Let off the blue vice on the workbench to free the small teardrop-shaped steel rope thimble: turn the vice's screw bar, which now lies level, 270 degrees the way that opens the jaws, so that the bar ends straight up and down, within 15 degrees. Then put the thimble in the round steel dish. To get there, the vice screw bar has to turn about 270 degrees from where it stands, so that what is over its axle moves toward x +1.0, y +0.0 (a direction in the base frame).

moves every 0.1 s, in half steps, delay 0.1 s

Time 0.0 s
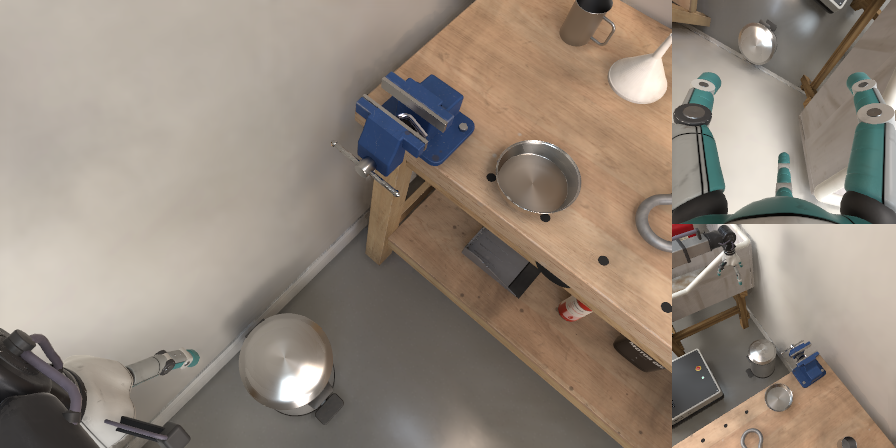C567 R445636254500600500431500428142t500418647i571541647m429541647e463575237

hold
R504500513502500499500
R510500535507502496500
R519500562513502494500
R527498582515502490500
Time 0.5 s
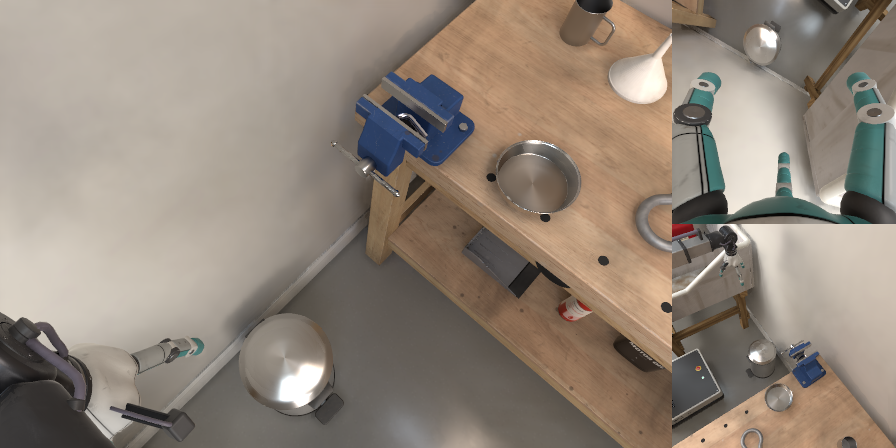C567 R447636261502600505430505428142t500418647i571541647m429541647e463575241

R532496593517502489500
R534492597519504489500
R534490597518502487500
R536490596518502487500
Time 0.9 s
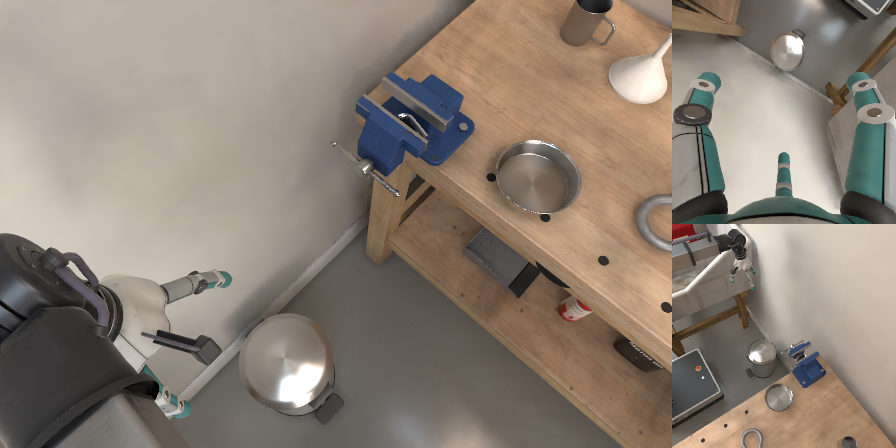C567 R454635281510598516430519431142t500418647i571541647m429541647e464575252

R535490594518502487500
R537488593520502486500
R537484593519500484500
R539482592516500483500
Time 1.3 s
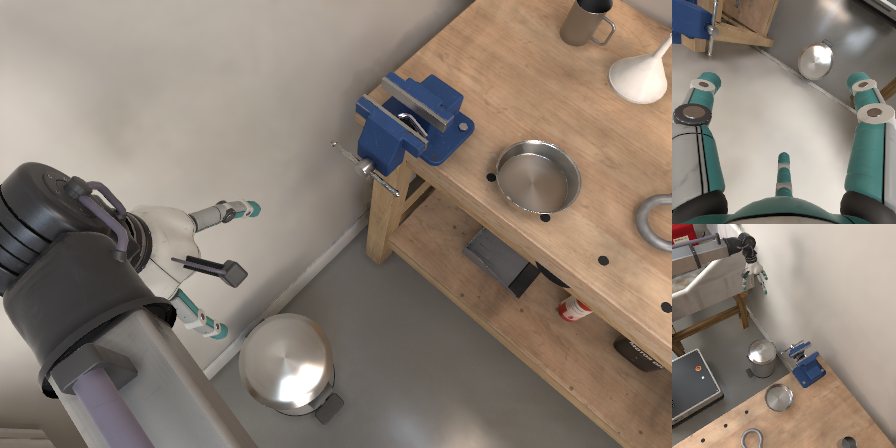C567 R462633301520594528432534435142t500418647i571541647m429541647e465575264

R539480592516500483500
R541480592517500485500
R540478590516500483500
R542476591515500481500
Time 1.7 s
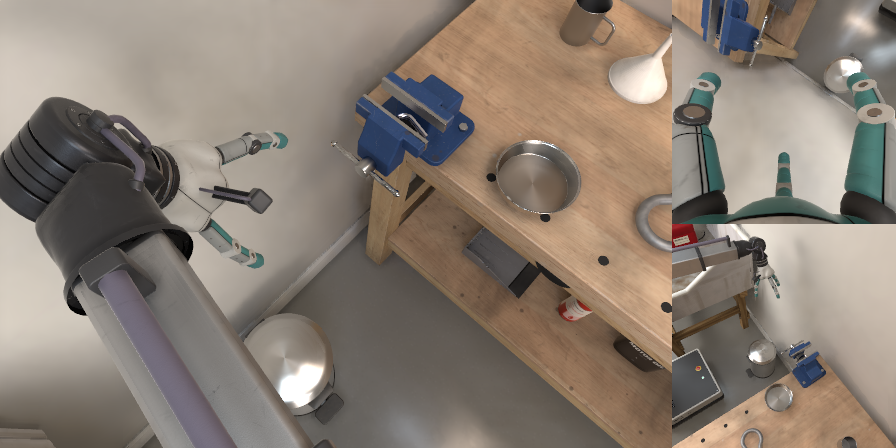C567 R471628320531587538437549440142t500418647i571541647m429541647e466575276

R540474590517500480500
R540472590517500480500
R540468590515498481500
R540466590514498480500
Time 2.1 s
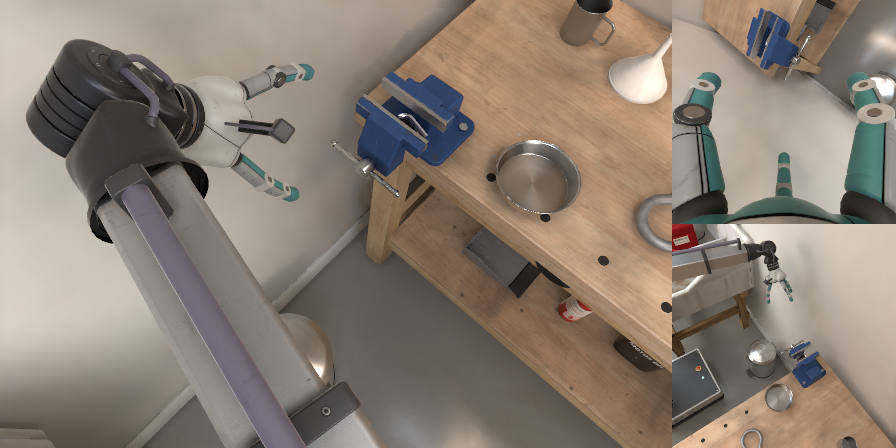C567 R480623339542577547445563445142t500418647i571541647m429541647e467575289

R536470578514498482500
R526476561511500486500
R517484539508500489500
hold
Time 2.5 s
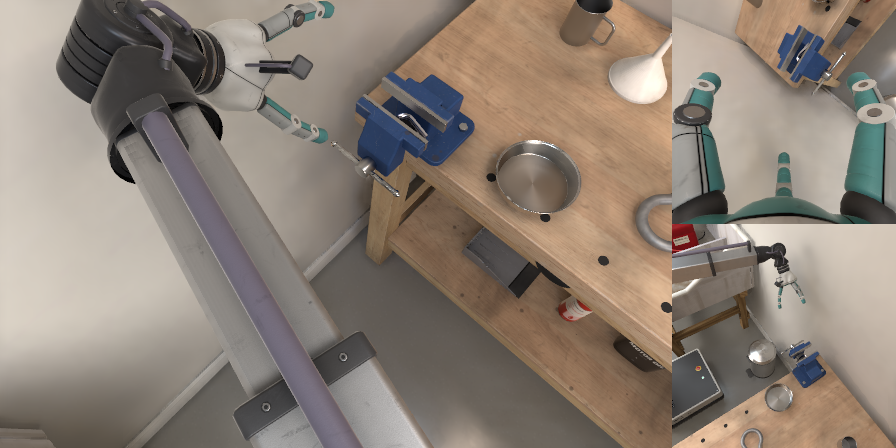C567 R486617353549569553452572450142t500418647i571541647m429541647e468575299

hold
hold
R500498500
R500502500
R500506500e501506502
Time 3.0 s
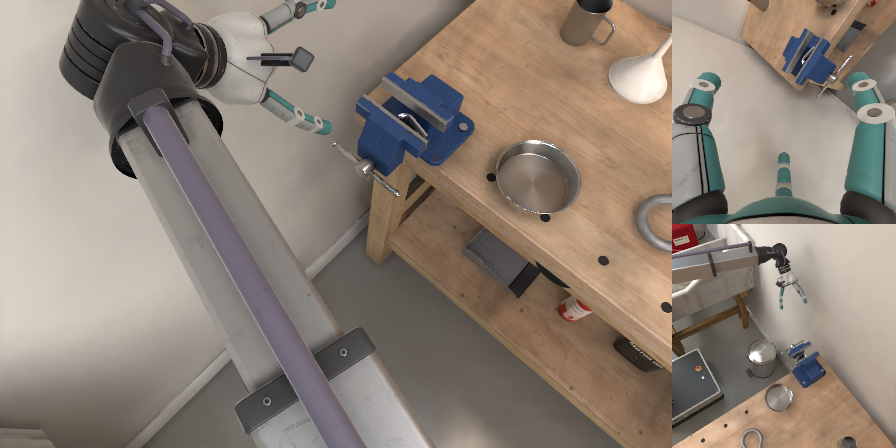C567 R486617353550568553453573450142t500418647i571541647m429541647e468575299

R500516500e500516500
R500524500e500524500
R500532500e500532500
R500540500e500538500
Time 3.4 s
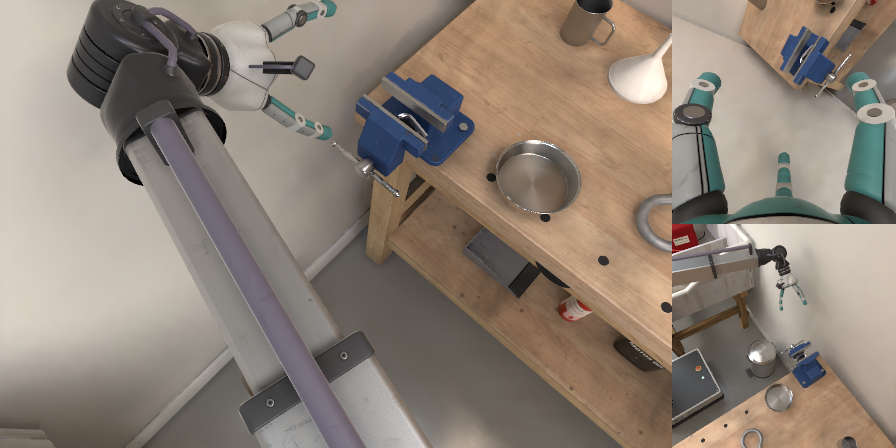C567 R486622353550568553453573450142t500418647i571541647m429541647e468580299

R500548500e501544502
R500554500e502546504
R500558500e503546505
R500556500e502546504
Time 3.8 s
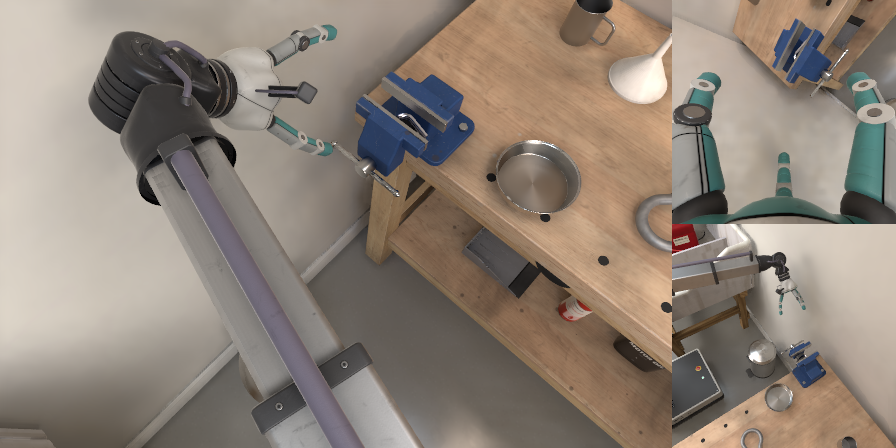C567 R486632353549569553452572450142t500418647i571541647m429541647e468589299

R500556500e502546504
R500556500e501546502
R500554500e501546502
R500552500e498546501
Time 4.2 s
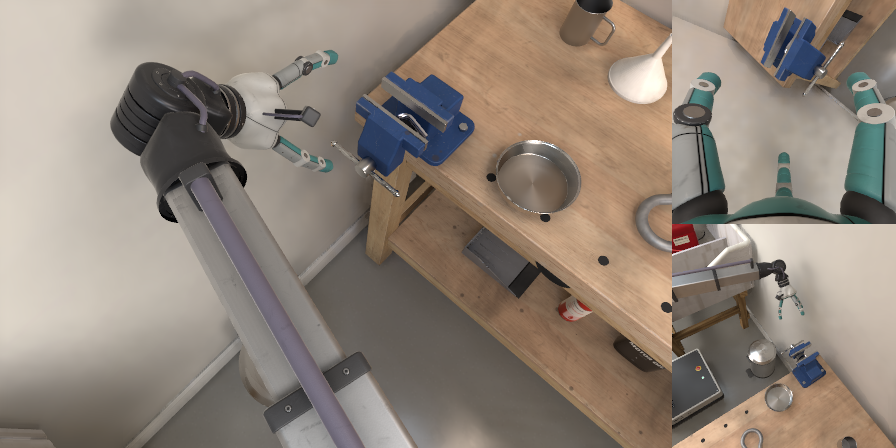C567 R487642353549570552452571449142t500418647i571541647m429541647e468599299

R500552500e500546500
R500552500e500546500
R500552500e500546500
R500554500e500546500
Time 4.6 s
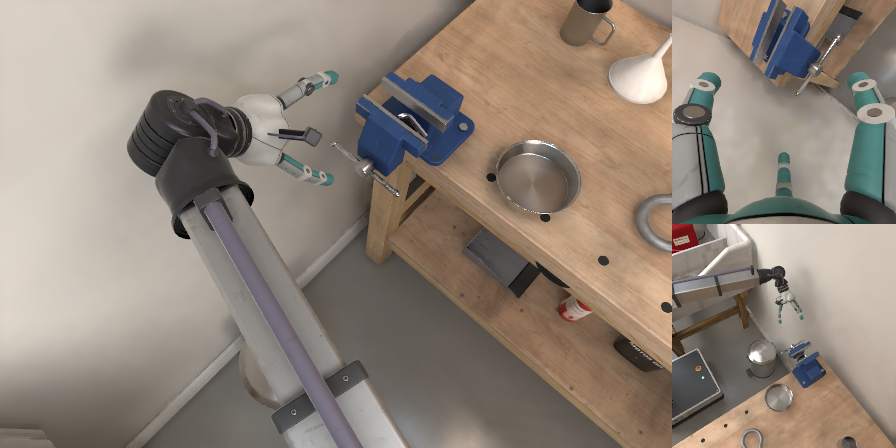C567 R487652353549570552452572449142t500418647i571541647m429541647e468609299

R499554498e501546502
R500554500e501546502
R500554500e501546502
R500554500e501546502
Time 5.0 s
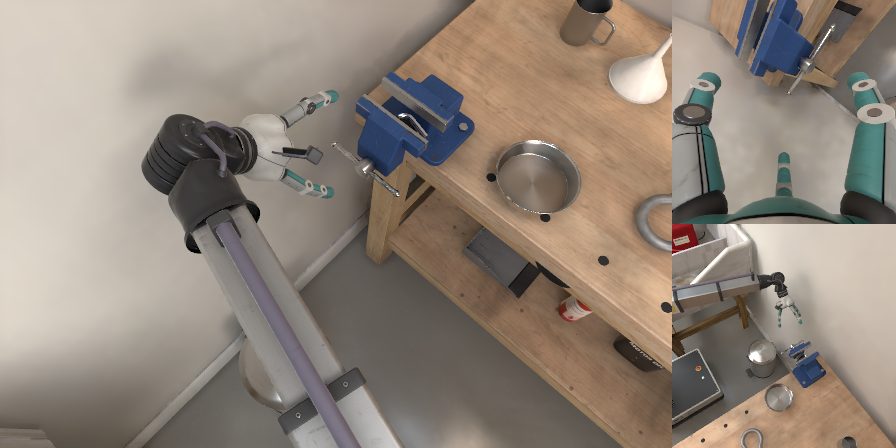C567 R487662353549570552452572449142t500418647i571541647m429541647e468619299

R500554500e501546502
R500552500e498546501
R500552500e498546501
R500554500e501546502
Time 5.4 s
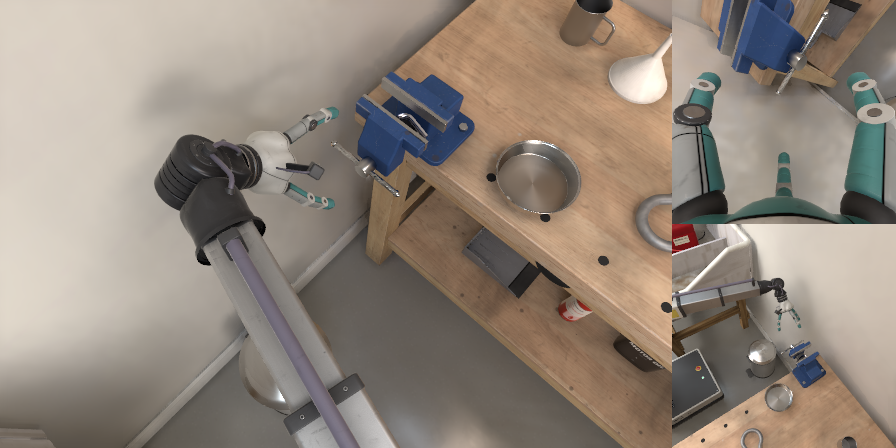C567 R487672353549570552452572449142t500418647i571541647m429541647e468629299

R500552500e501546502
R500552500e499546503
R500552500e498546501
R500554500e501546502
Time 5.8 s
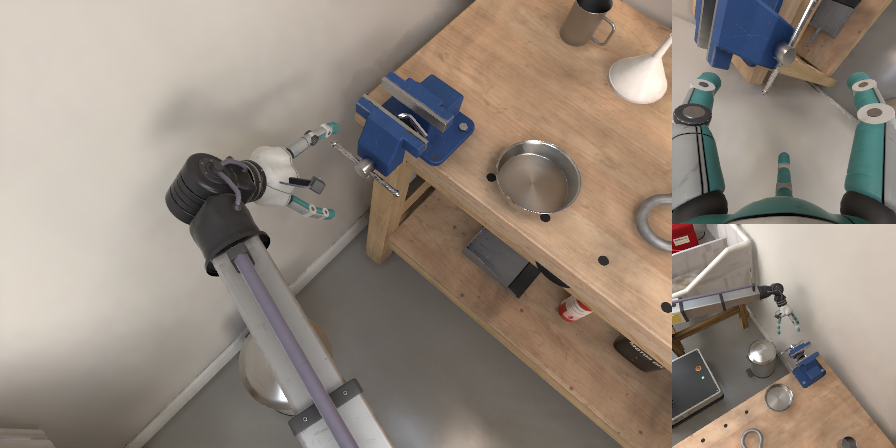C567 R487682353549570552452572449142t500418647i571541647m429541647e468639299

R500554500e501546502
R500552500e498546501
R500552500e498546501
R500548500e497546499
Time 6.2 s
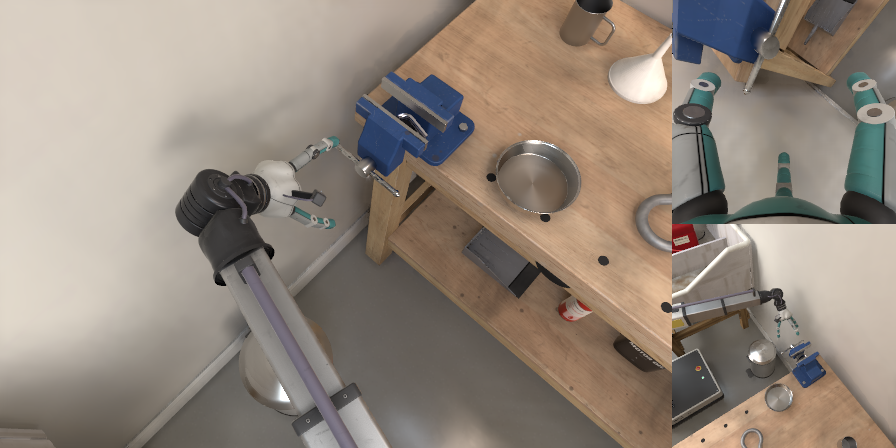C567 R487692353549570552452572449142t500418647i571541647m429541647e468649299

R500542500e496546497
R499534498e496538497
R500522500e497524499
R500512500e499512503
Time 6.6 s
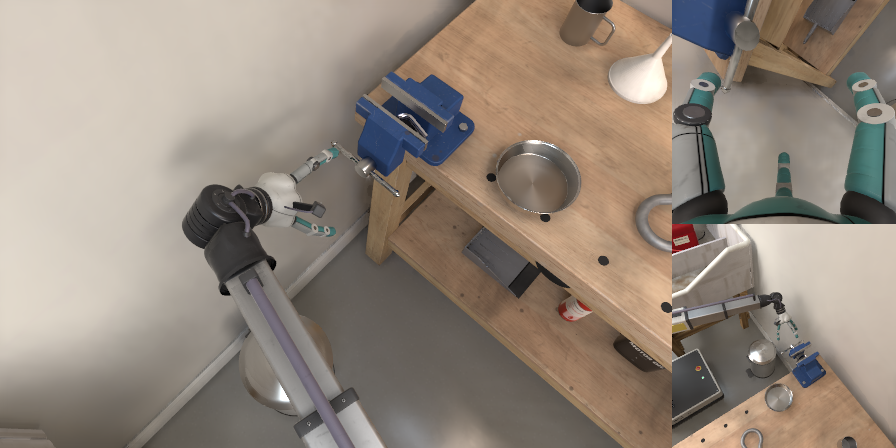C567 R486699353550568553453573450142t500418647i571541647m429541647e468657298

hold
hold
hold
hold
R509500518498500501500
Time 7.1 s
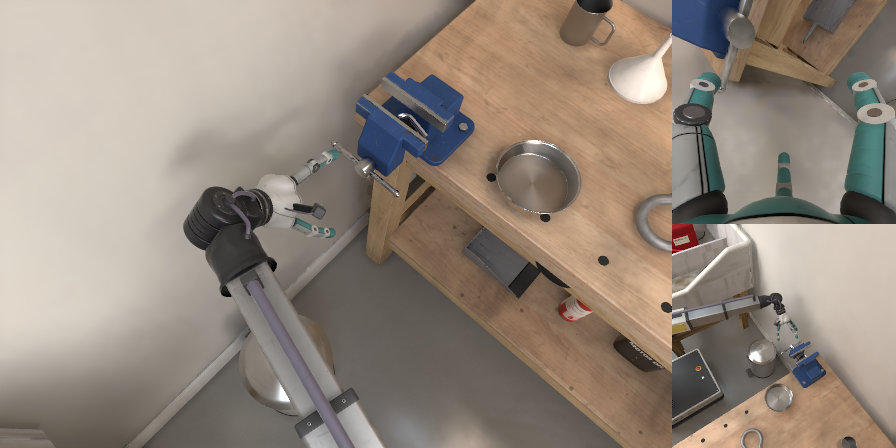C567 R486700353550568553453573450142t500418647i571541647m429541647e468658299

R519502533
R525506537496500502500
R522510527495500504500
R513518514491500509500
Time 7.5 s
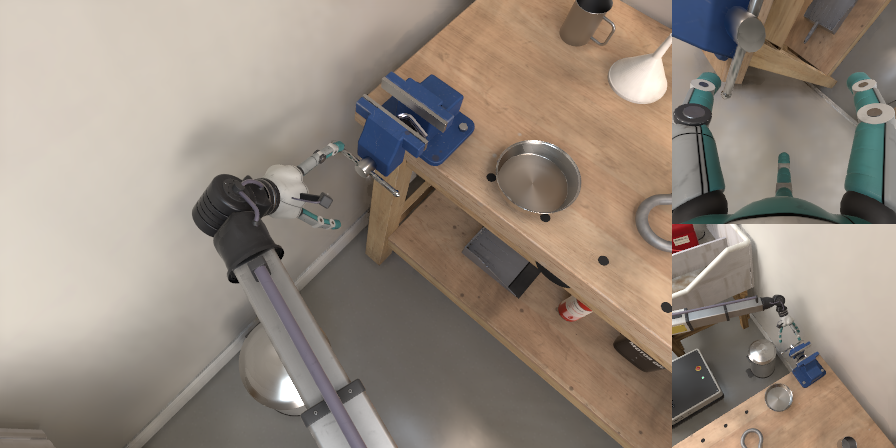C567 R490701359549570552452571449142t500418647i571541647m429541647e472658305

R502526504486500513500
R499532494483500515500
R501534488482500518500
R506536481480500519500t500506503
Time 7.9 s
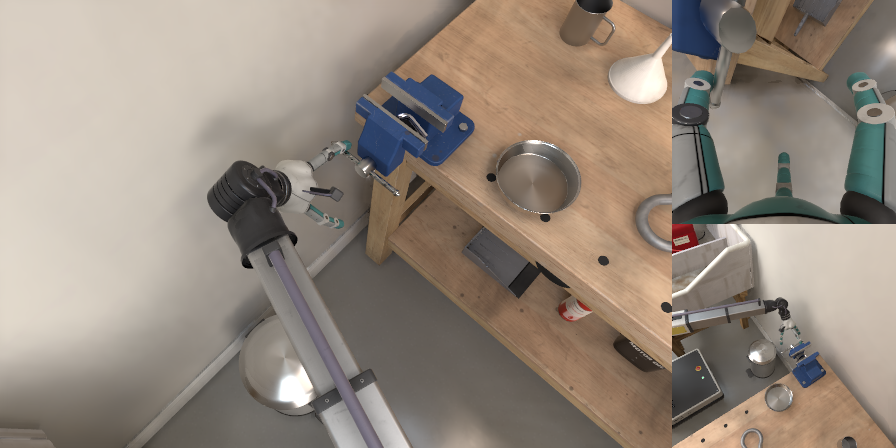C567 R491706359542579545446562442142t500412644i571541647m429541647e476657309

R512534474480500519500t500508504
R521528470480502519500t500510504
R525524465482502518500t500511504
R526518458485502514500t500511504
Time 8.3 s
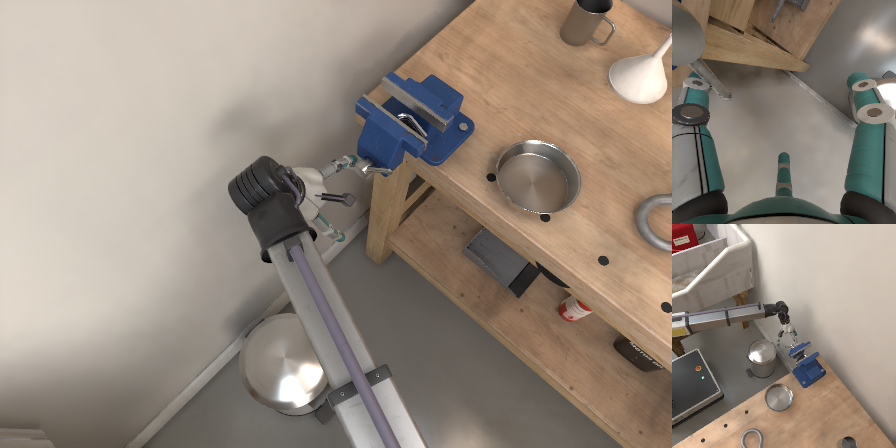C567 R493712354532588534440547435142t500414645i571541647m429541647e485658310

R528514453489502510500t500511504
R532504451
R537498453502502499500
R539492461508502494500
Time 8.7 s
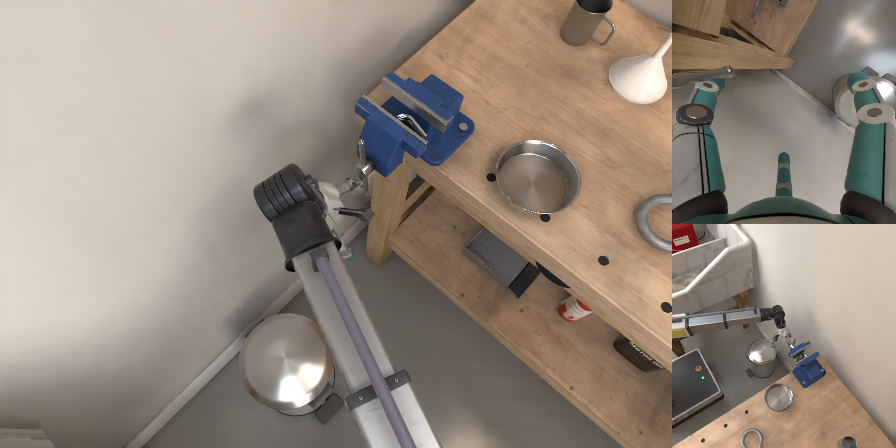C567 R499714345527592529438540432142t500425649i571541647m429541647e492658303

R539486470513502489500t500498499
R533478477515502486500t500495498
R530472483519502484500t500492498
R523466493522502482500t500489497
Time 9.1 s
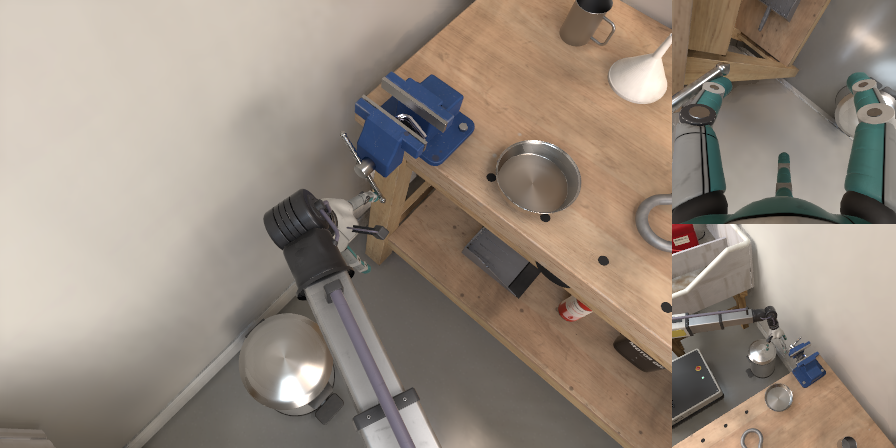C567 R505711340534586537442550436140t500429650i571541647m429541647e494658293

R518464500522502480500t500487496
R512462510522502480500t500484495
R507462519522500480500t500482494
R500462527520500481500t500480492
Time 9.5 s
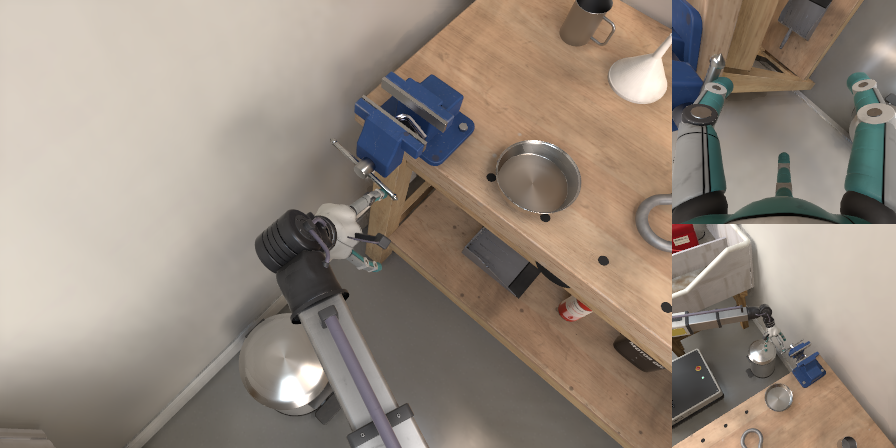C567 R508704340545576548448566445140t500429651i571541647m429541647e491658287

R494464532518500482500t500479491
R485468538514498484500t500478490
R481472538512498488500t500480491
R478482533509498491500t500487493
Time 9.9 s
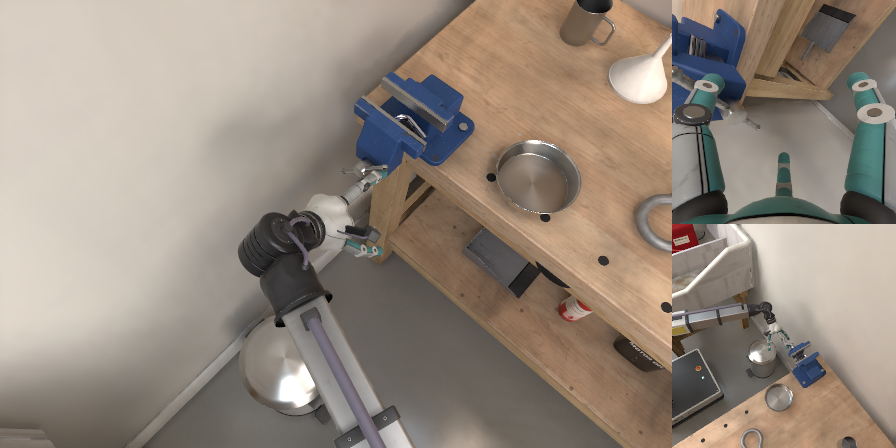C567 R507697346553564556456577454142t500413644i571541647m429541647e485658290

R483490520t500496498
R490496503t500501500
R493498486501500497500t500503502
R487498464t500506503
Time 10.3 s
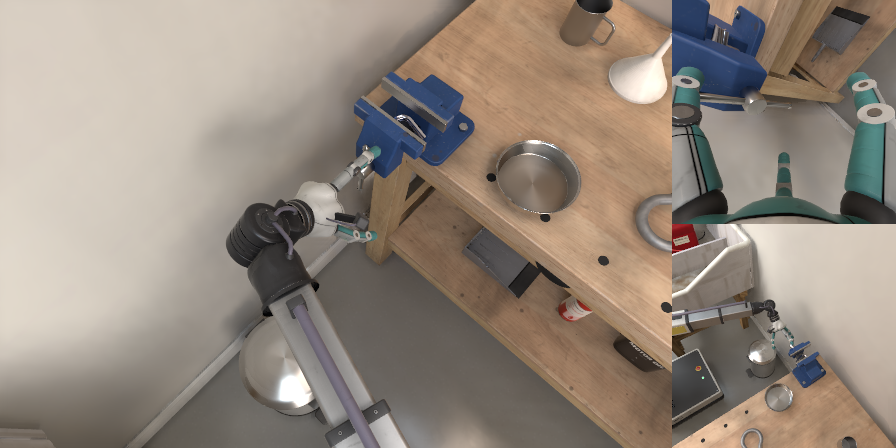C567 R504695349554561558458579456142t500407641i571541647m429541647e482658290

R479500452t500508505
R485500465t500509504
hold
hold
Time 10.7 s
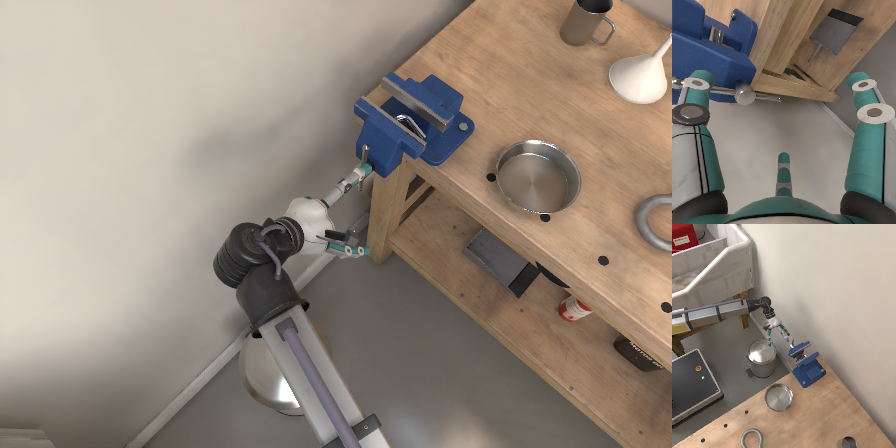C567 R501695341555560558458580456142t500416646i571541647m429541647e479658284

R500502500
R499500498
R500490500e500490500
R500472500e500472500
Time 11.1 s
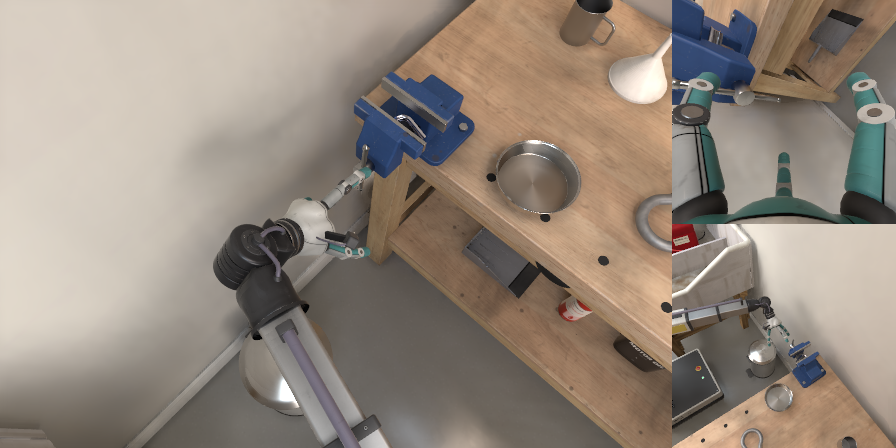C567 R501695341555560558459580456142t500418646i571541647m429541647e479657284

R500456500e500458500
R500446500e498454496
R500444500e498452496
R500448500e499454498
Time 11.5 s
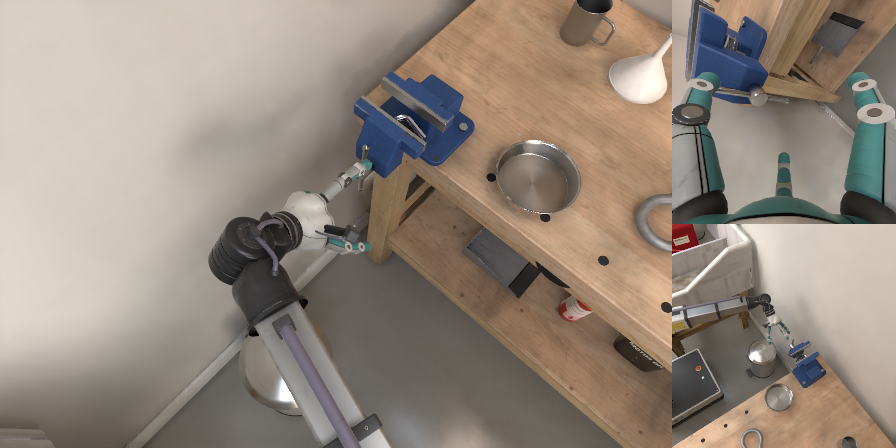C567 R501686341555560558459580457142t500418646i571541647m429541647e479648284

R500460500e503456501
R500478500e503474501
hold
hold
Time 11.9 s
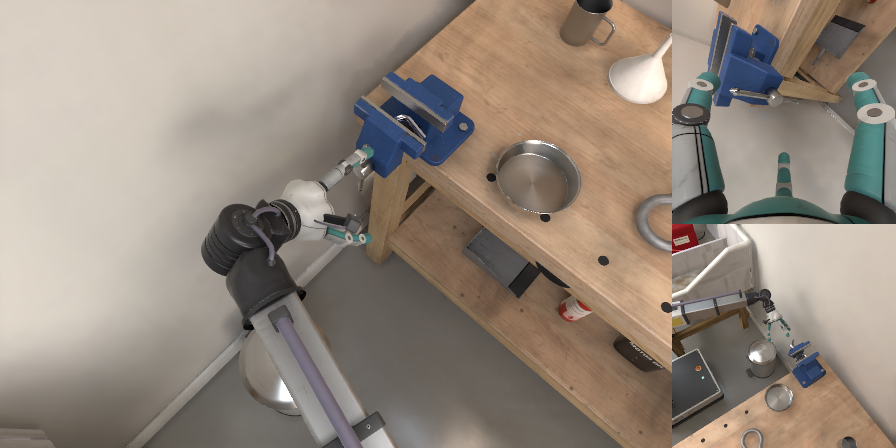C567 R501679341555561558458580456142t500418646i571541647m429541647e479642284

hold
hold
R511500490506498508500t500502501i499500500m501500500
R524502481512496516500t500505501i496498500m504498500
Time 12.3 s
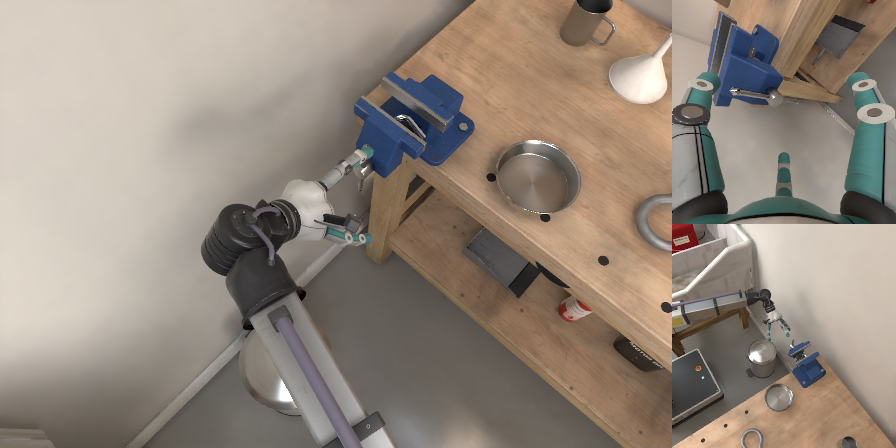C567 R502680341553561559457580457142t500418646i571541647m429541647e481642283

R540502473516494523500t500508500i493496500m507496500
R548504474517494530500t500510500i492495500m508495500
R553504476517494534500t500510500i491495500m509495500
R556502482515494535500t500508500i491495500m509495500
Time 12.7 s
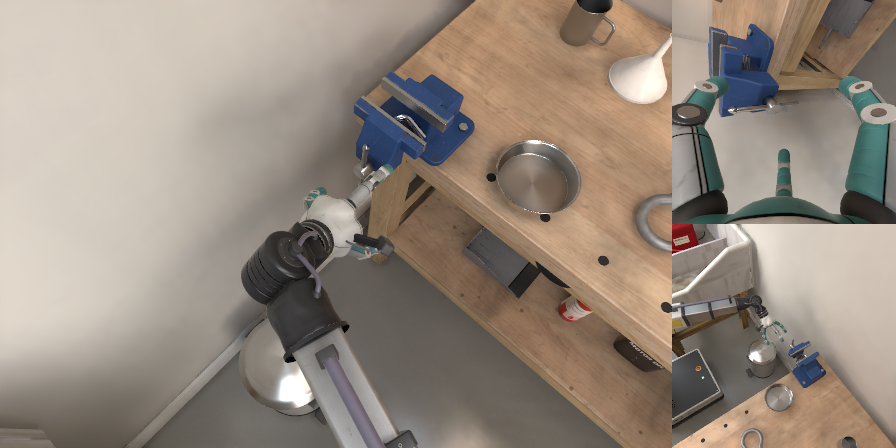C567 R510680336539562568443574465125t500430647i561535647m439535647e497642272

R557502490513494536500t500506500i491495500m509495500
R560504495511494537500t500505500i491495500m509495500
R561506501509494536500t500506500i491494500m509494500
R561506506507494537500t500507500i491494500m509494500
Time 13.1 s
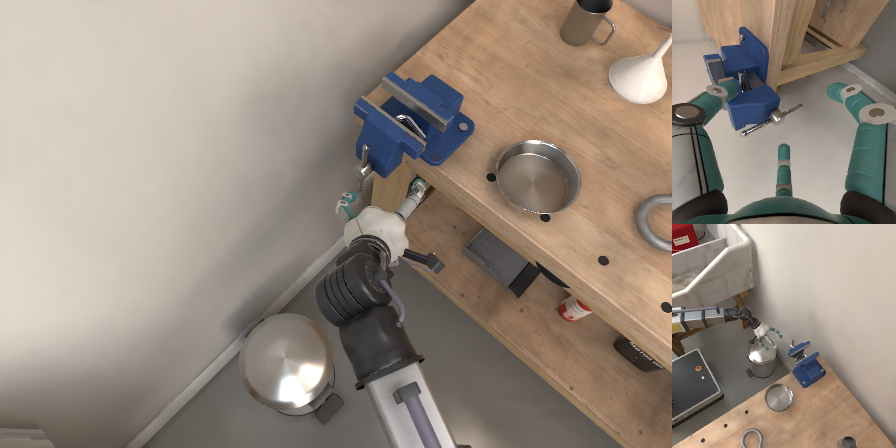C567 R522681335519564575427560468103t500438647i550529647m450529647e518642265

R559504511505494538500t500508500i491494500m509494500
R559504516502494537500t500508500i490495500m510495500
R557504521498494537500t500508500i490495500m510495500
R553504525496494538500t500508500i490494500m510494500
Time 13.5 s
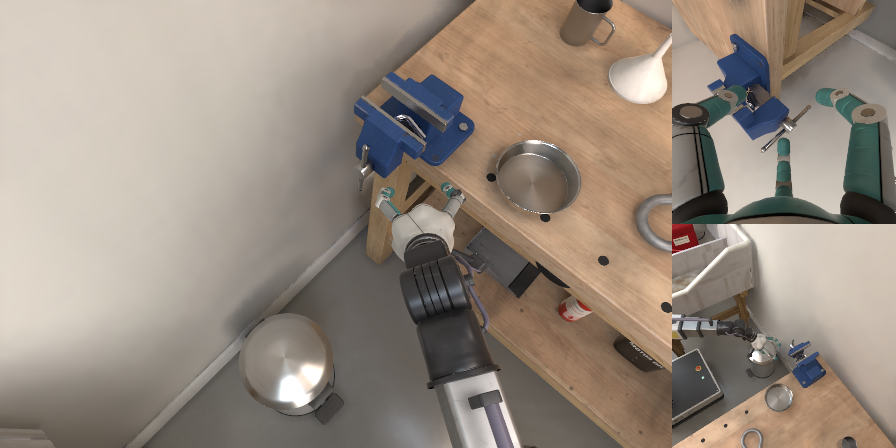C567 R534682338499565576415540465079t500447647i539523647m461523647e538642266

R550502529494494538500t500508500i490494500m510494500
R547502533492496538500t500508500i490494500m510494500
R540504536487496537500t500509499i489494499m511494499
R533504540485494537500t500510500i495497500m505497500
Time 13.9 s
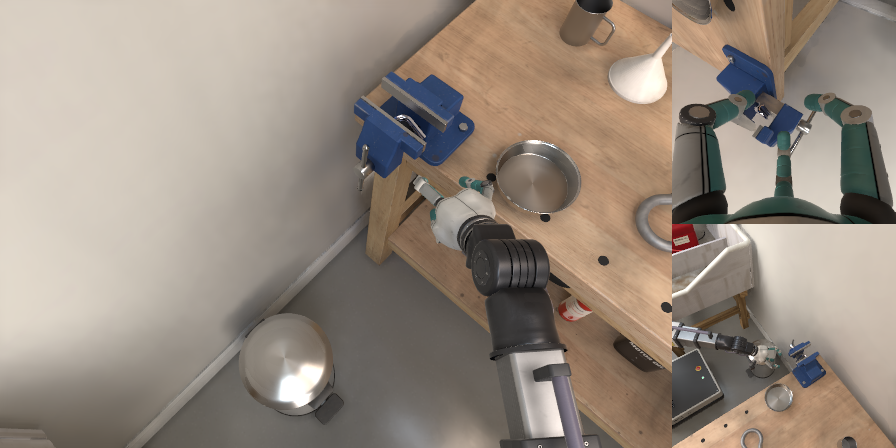C567 R543683344479566572409513461054t500458647i527516647m473516647e556642275

R528504544484494535500t500511500i495497500m505497500
R523502547483496533500t500511500
R514502547480496532500t500503499i498499499m502499499
R505502547477496529500t500507498i489494496m511494496
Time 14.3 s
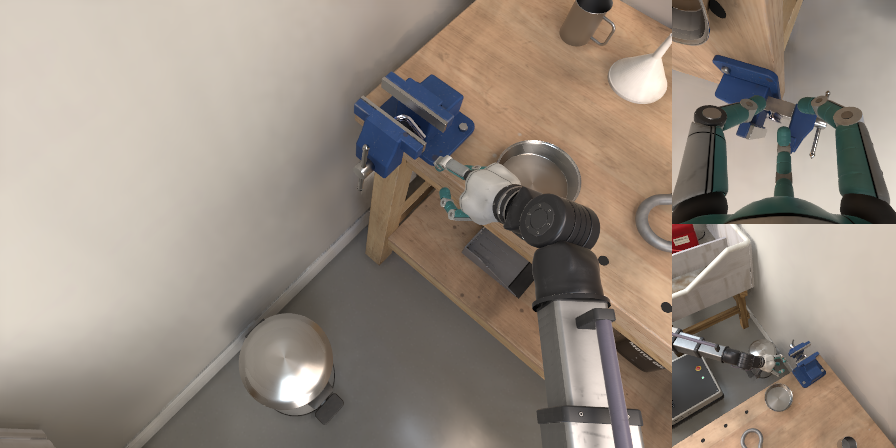C567 R547683353460567563410486458039t500470647i523513647m477513647e569642290

R500504545477496525500t500502500i499500500m501500500
R493504539479496521500t500503501
R490502529486498516500t500500501i501501500m499501500
R492502520489498510500t500502500i502501500m498501500
